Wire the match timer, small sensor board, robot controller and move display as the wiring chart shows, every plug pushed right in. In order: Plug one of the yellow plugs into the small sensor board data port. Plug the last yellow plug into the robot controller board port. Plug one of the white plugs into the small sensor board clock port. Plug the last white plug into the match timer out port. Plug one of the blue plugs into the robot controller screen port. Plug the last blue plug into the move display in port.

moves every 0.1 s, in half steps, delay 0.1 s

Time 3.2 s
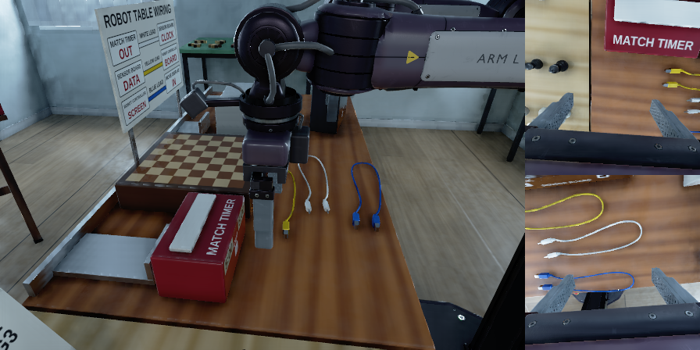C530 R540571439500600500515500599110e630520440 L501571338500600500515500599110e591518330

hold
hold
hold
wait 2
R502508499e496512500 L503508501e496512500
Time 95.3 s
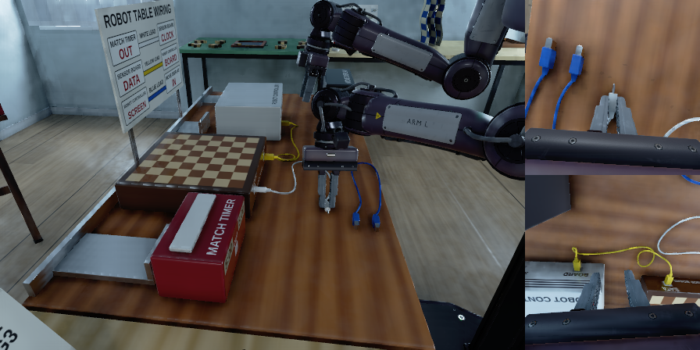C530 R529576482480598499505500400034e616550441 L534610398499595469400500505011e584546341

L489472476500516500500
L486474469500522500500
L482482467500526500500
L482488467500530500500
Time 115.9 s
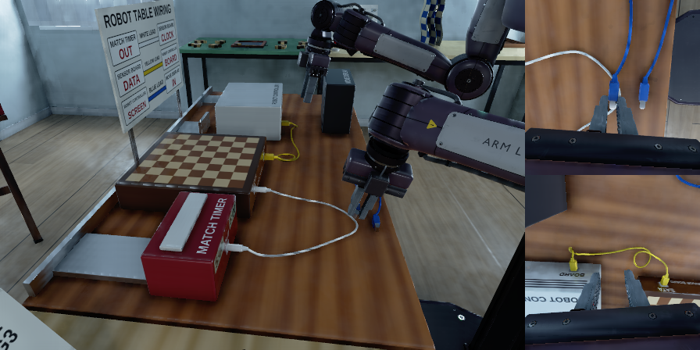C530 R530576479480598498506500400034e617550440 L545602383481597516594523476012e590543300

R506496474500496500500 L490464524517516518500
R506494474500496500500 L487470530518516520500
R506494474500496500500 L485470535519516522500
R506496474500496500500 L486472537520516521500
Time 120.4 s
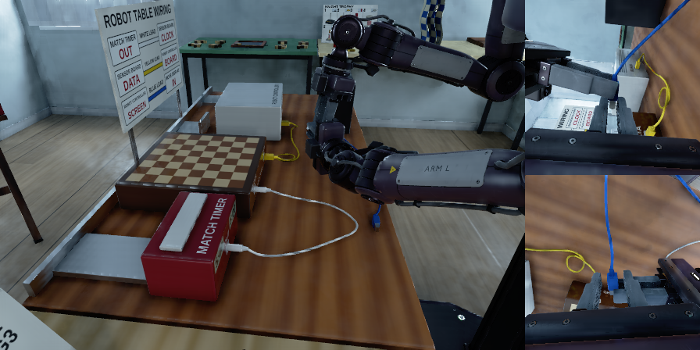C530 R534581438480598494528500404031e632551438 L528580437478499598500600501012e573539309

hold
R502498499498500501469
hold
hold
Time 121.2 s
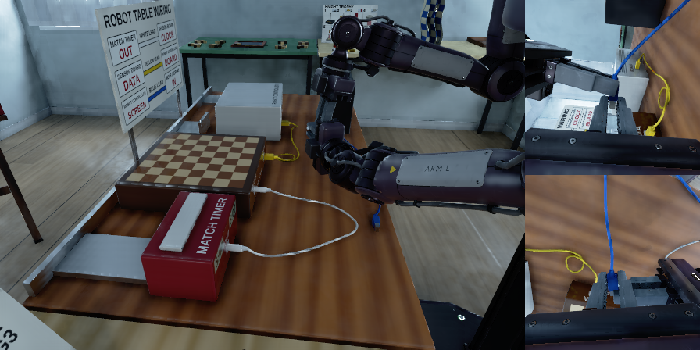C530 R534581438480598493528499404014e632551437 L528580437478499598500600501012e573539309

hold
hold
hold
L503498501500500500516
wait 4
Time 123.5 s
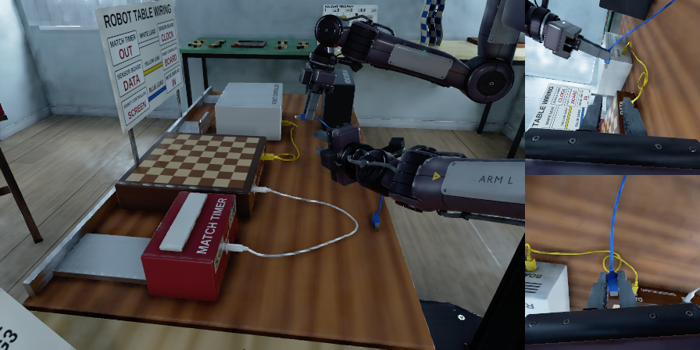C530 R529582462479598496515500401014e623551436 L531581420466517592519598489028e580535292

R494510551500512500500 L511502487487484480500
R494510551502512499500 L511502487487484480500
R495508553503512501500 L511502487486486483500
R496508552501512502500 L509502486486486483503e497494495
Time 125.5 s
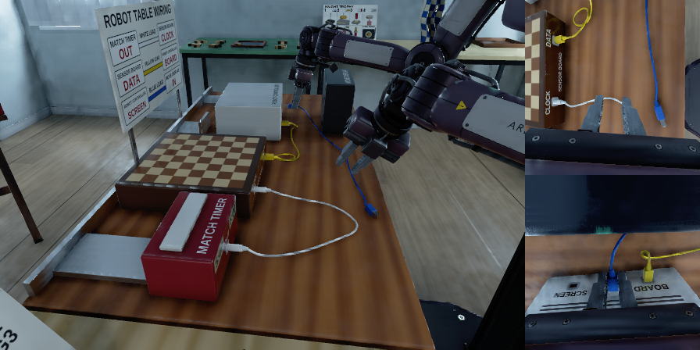C530 R526595519478598501491499400014e598545451 L543588402466586539588543481026e589541297

R505522547e488488536 L515510481485484481500
R505522547 L515512481485484481500
R505518543 L516512484488486482500
R503512535 L516512484489488483500
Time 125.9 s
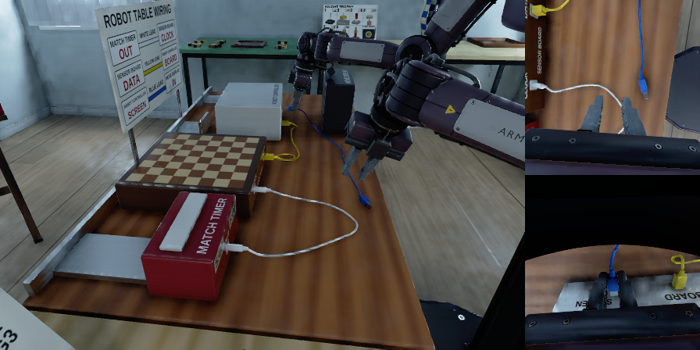C530 R527600531479598501491499400014e595542458 L546591398476594525595528488026e602549313

R503508526 L513508486491492487500
R501504518 L509506491493494490500
R502500508 L506504494
hold
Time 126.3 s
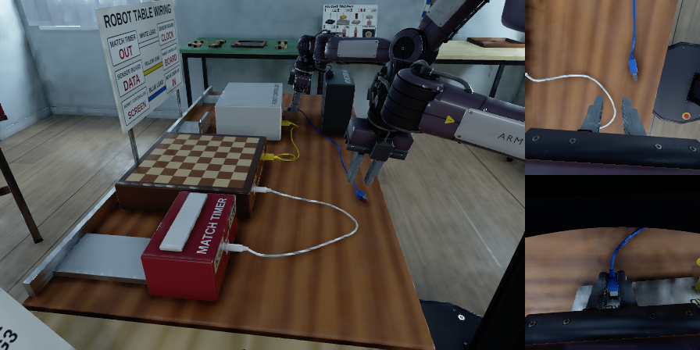C530 R527603537478598501491499400014e593539463 L548593395484597517598517494026e613551327

L501498497
hold
R501498497
R498500496
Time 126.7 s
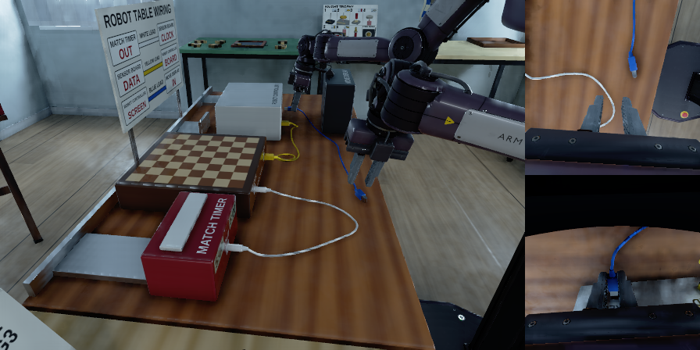C530 R527603538478598502491500400014e593539464 L548593395485597516598516494026e613551327

hold
R498498496
R498496496
R498496496
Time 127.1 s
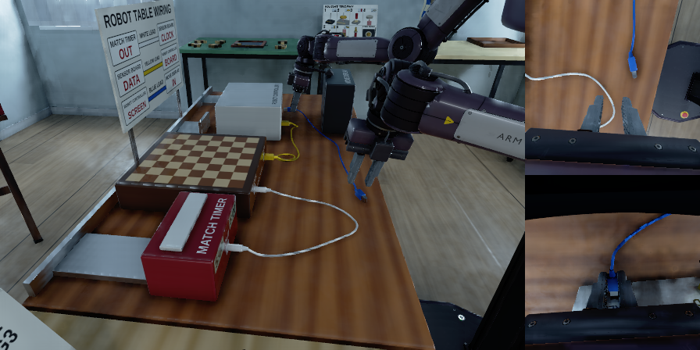C530 R527603537478598502491500400014e593539464 L548593395485597516598517494026e613551327

R498496496
R499498498
R499498498
R499496498
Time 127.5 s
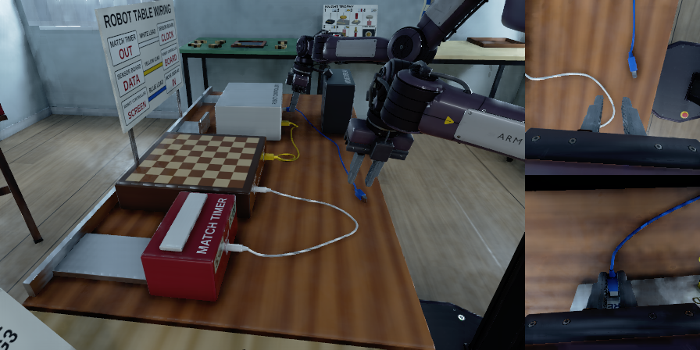C530 R526603537478598502491500400014e592539464 L548593395485597516598517494026e613551327

R498496496
hold
R499498498
hold
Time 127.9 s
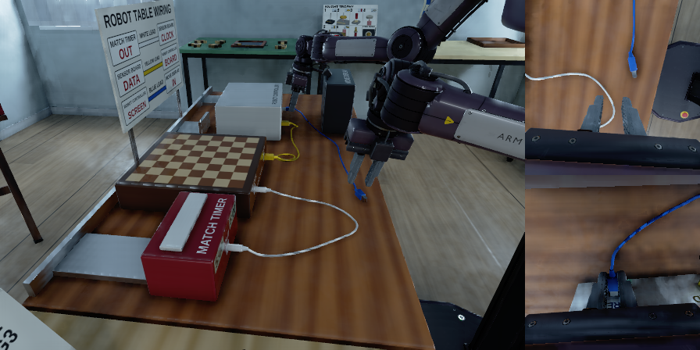C530 R526603537478598502491500400014e592539464 L548593395485597516598517494026e613551327

R496498497
hold
R498496496
R495496496
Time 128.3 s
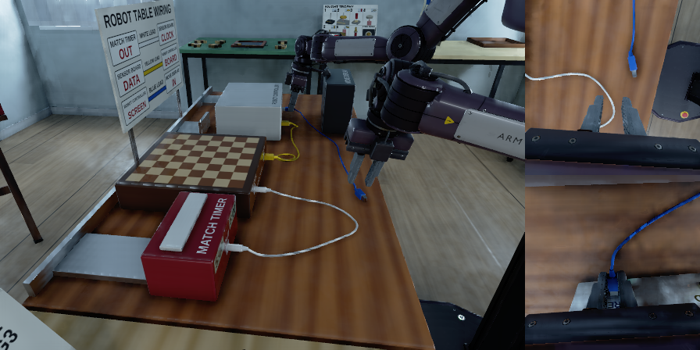C530 R525603537479598502491500400014e592538465 L548593395485597516598517494026e613551327

hold
R495496496
R494496497
R501498497500500500500
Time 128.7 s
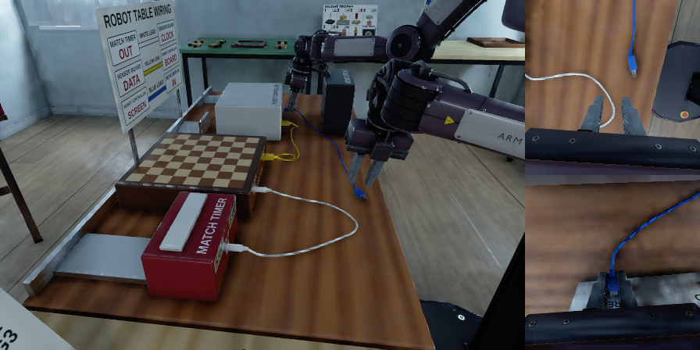C530 R525603538479598502491500400014e591538465 L548593395485597516598517494026e613551327

R503496496
hold
hold
hold
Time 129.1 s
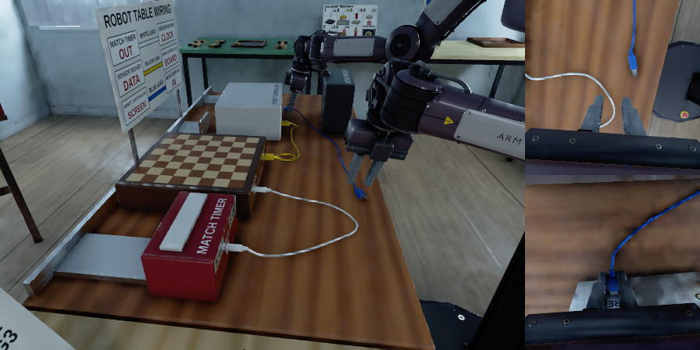C530 R524603538479598502490500400014e591538465 L548593395485597516598516494026e613551327

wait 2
R502496495
R499496494
R497496495
hold
R495496496
R494496497501498502500
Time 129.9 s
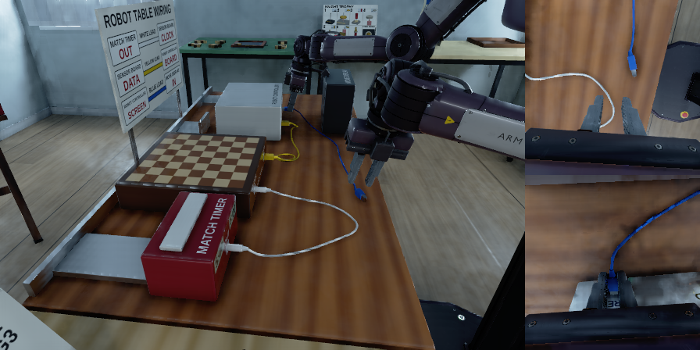C530 R524603538479598502490500401014e591538465 L548593395485597516598517494026e613551327

R494496497
R495496496
R493496495
hold
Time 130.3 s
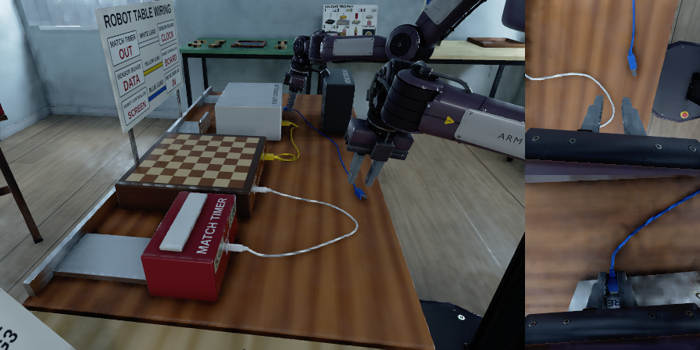C530 R524603538479598502490500400014e591538465 L548593395485597516598517494026e613551327

R493498495
R491498496
R489498497
R488496495
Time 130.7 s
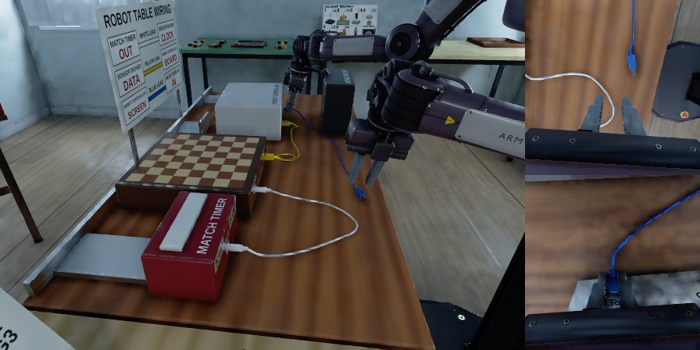C530 R524603538479598502490500400014e591537466 L549593395485597516598517494026e613551327

R488496495
R486496496
hold
R490496494
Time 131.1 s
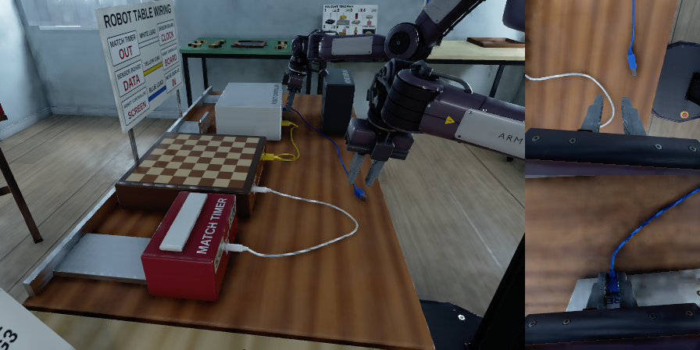C530 R523603538480598502490500400014e590537466 L548593395485597516598517494026e613551328

R490496494
hold
hold
hold
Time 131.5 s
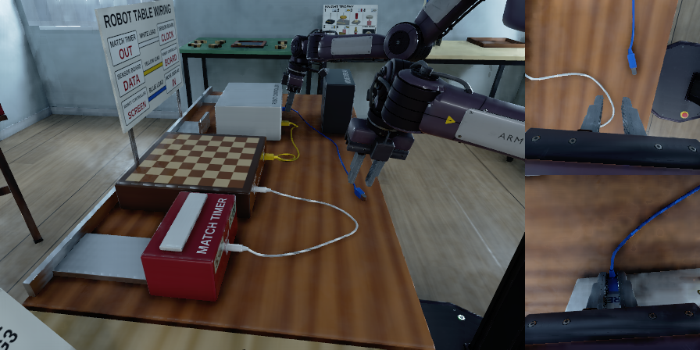C530 R522603538480598502490500400014e590536466 L549593395485597516598517494026e613551328

hold
R493496495
R496496493
R499496494
R501496493
R502496492
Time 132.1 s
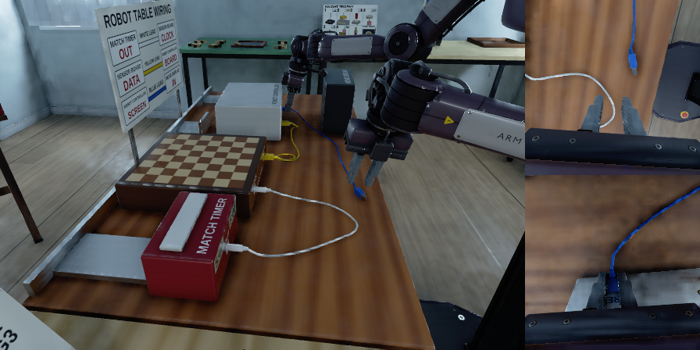C530 R522603538479598503490500400014e590537466 L548593395485597516598517494026e613551328

R504496491
hold
R504496491
hold
hold
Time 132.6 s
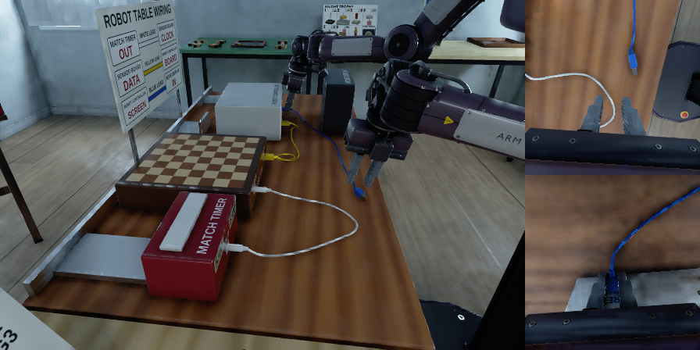C530 R522603538478598503490501400014e591538465 L548593395485597516598516494026e613551327

hold
hold
hold
R503496496500500500500
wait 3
R501498497500500500500
hold
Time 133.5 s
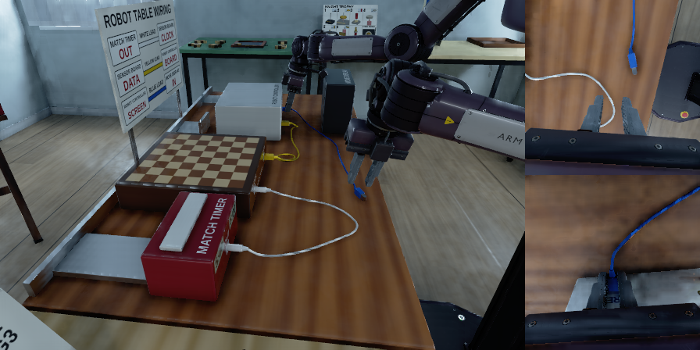C530 R522603538478598503490501401014e590537465 L548593395485597516598517494026e613551327

hold
hold
R504498498500500500516
hold
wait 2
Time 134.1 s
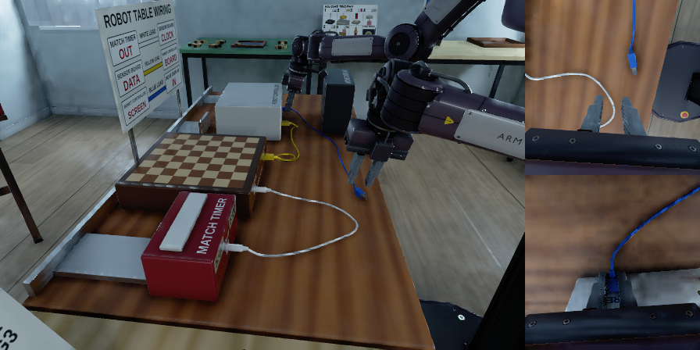C530 R522603538478598503490501401014e590537465 L548593395485597516598516494026e613551327

hold
R501496497
R501494497
R504486495500498500500 L503502501500498500500
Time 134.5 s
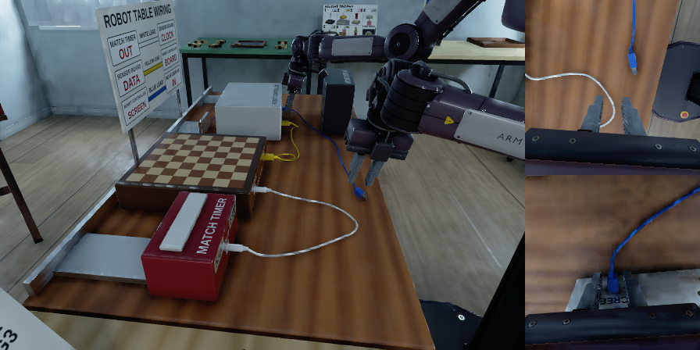C530 R523603538479598503490501401030e590537465 L548593395485597516598517494026e613551327

R509478495497498499500 L505504504502496499500
R509470495 L507506508503492496500
R509462495 L510510510503490496500
R511460494 L512512514503490496500
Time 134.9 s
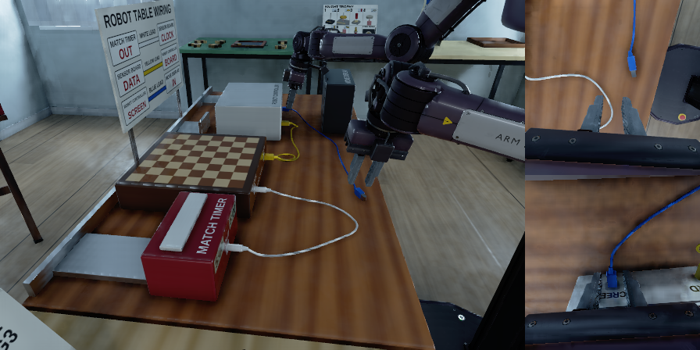C530 R524599537479598502491500400030e591538465 L549594396486598517599515497026e612551327

R510456493 L511514512503490496500
R509456491 L510512515503488496500
R508456489 L510512515503488496500
R508454485 L510512515503488496500
